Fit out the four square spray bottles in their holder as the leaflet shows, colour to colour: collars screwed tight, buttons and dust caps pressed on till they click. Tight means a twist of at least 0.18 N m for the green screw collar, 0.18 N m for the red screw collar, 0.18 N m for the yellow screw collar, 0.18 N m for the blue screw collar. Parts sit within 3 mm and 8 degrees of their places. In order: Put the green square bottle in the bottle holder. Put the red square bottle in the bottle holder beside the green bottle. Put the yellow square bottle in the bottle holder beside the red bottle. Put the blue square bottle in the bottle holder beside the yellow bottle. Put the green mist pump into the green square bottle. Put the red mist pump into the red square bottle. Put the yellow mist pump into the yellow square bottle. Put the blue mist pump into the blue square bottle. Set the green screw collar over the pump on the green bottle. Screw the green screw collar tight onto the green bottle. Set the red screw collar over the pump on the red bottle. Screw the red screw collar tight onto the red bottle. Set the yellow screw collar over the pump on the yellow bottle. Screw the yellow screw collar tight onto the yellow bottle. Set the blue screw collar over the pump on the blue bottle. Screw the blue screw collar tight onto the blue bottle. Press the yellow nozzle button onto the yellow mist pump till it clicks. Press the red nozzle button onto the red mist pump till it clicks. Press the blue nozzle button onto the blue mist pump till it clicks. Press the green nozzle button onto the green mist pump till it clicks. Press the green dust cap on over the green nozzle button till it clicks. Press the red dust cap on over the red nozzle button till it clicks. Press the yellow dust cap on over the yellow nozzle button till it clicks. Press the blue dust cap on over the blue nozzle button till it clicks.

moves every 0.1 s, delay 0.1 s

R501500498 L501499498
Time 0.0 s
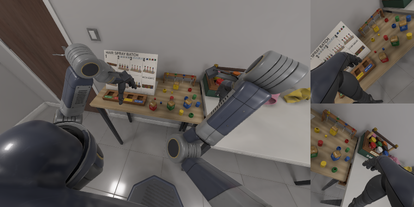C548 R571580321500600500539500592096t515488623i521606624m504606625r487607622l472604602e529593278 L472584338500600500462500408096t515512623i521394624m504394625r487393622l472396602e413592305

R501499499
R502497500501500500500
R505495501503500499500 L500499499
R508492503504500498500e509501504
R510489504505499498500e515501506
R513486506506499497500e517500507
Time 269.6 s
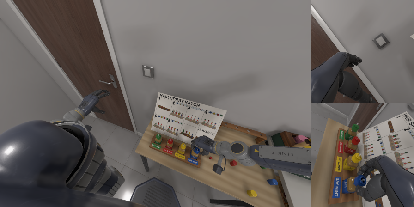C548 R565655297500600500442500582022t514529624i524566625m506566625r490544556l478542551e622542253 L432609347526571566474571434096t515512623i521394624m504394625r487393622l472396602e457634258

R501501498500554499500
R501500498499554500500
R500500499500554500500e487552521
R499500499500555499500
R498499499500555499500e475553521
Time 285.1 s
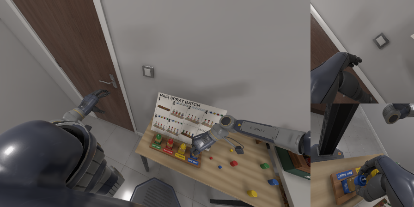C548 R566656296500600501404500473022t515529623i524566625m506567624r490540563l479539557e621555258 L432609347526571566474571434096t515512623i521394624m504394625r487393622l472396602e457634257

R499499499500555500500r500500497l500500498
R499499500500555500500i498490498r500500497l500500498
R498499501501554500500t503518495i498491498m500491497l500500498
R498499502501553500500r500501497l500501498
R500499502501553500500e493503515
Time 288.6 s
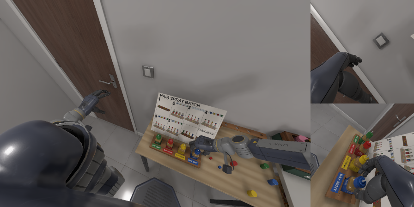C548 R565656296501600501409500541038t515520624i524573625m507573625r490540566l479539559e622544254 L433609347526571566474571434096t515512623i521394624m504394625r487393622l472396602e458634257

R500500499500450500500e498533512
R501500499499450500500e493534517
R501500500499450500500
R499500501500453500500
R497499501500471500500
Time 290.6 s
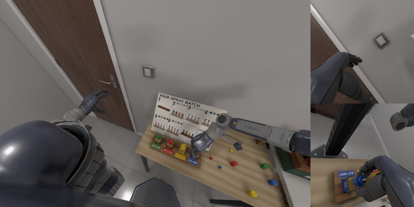C548 R565656296500600501409500459022t514527624i524565626m506564625r490540563l479539557e621559259 L433610347526571566474571434096t515512623i521394624m504394625r487393622l472396602e458634257

R500499499501554500500t503518495i499489497m500492497r500500497l500500498
R499499499501554500500t503520494i498488496m499491496r500500497l500500498
R498499499500551500500t503521493i498488496l500500498
R498499500500544500500r500501498l500501498
R498499500501540500500t504521494e487481519
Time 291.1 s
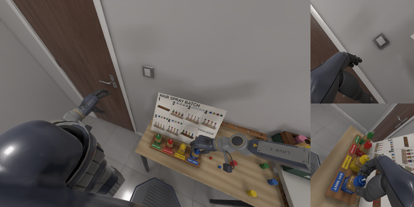C548 R565657297501600500417501555022t513527624i524564625m506563625r490540558l479540553e625548249 L432609347526571566474571434096t515512623i521394624m504394625r487393622l472396602e457634258

R498499500501542500500e492497514
R500500499500545500500t505521494r499501499l500501499e498513509
R500500498500548499500
R500500498500552499500
R499500499500553499500r500502499e491544520
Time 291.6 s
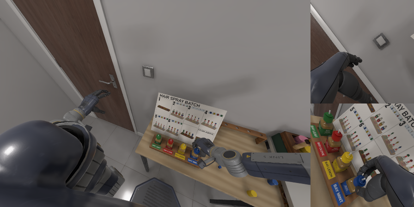C548 R565657297500600500486500599021t514528624i525564625m506563625r490541557l478541551e622549256 L432609347526571566474571434096t515512623i521394624m504394625r487393622l472396602e458634257

R499500499500553499500e484547523
R498500499500553499500e480550521
R498500499500554500500e478550516
R498500498500554500500e475547513
R498500499500554500500
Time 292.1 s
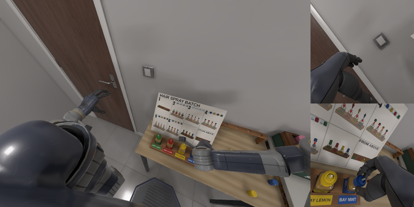C548 R565657296500600499577500564021t514528624i525565626m505563625r490543556l478541551e614575265 L433609347526571566474571434096t515512623i521394624m504394625r487393622l472396602e458634257

R498500499499541500500e481531505
R499500498499519500500
R499500499500505500500i497487496
hold
hold
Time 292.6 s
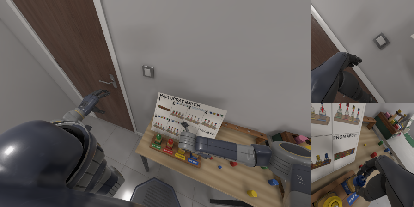C548 R565657296500600499599500511021t515528624i525565626m505563625r490543556l478541551e607587267 L433609347526571566474571434096t515512623i521394624m504394625r487393622l472396602e458634257

hold
hold
hold
R499499499
hold
hold
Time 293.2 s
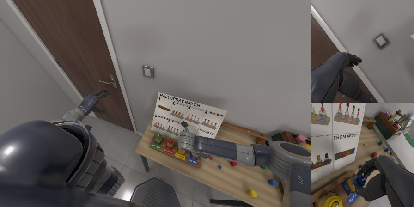C548 R565657296500600499599500511021t515528624i525565626m505563624r490543556l478541551e607587267 L432609347526571566474571434096t515512623i521394624m504394625r487393622l472396602e457634257

R499499499500504500500t502516495i498490497m501494498
Rt501505499i499497499m500498499
R500499499500488500500t500499500i500501500m500501500
R500499500500468500500t500498500i500502500m499502500e513477499
R500499499500456500500t500497500i500503500m500503500
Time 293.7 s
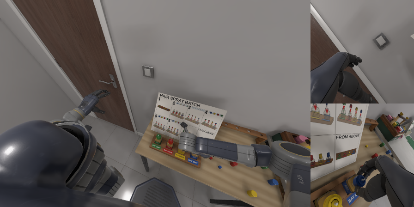C548 R565657296500600499597500522024t515526624i525567626m505564625r490543556l478541551e607587267 L433609347526571566474571434096t515512623i521394624m504394625r487393622l472396602e458634257

R501499498500450500500t500496500i500504500m500504500e523460491
R501499498500448500500t500494500i500506500m501508500r500498503l500500503e523454488
R501499499500448501500t500496500i499504500r500497504l500499503
R501500499500449501500t500498500r500499505l501498506e529469463
R501499499500449501500m500501501r500499503e528478453
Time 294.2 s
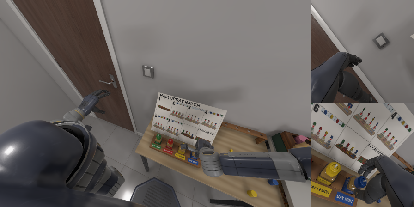C548 R565656296501600499538501593038t515520624i524573626m506573625r490541559l478541554e618565262 L432609347526571566474571434096t515512623i521394624m504394625r487393622l472396602e458634257

R501499499500448501500r500500502l500500503e522479456
R501499500501448501500r500500502l500500502
R501499501501448501500r500500502l500500502
R501499501501448501500r500500502
R500499502501448501500r500500502
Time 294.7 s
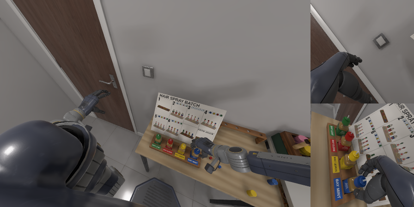C548 R565657296502600500443501582038t515520624i524573626m506574626r490541564l478539559e626550248 L432609347526571566474571435096t515512623i521394624m504394625r487393622l472396602e457634258

R500499501500449500500r500500502e486489522
R500499501500449500500
R500499500499448501500e494517516
R499498500499448501500e498530512
R501500500500449500500e494533516
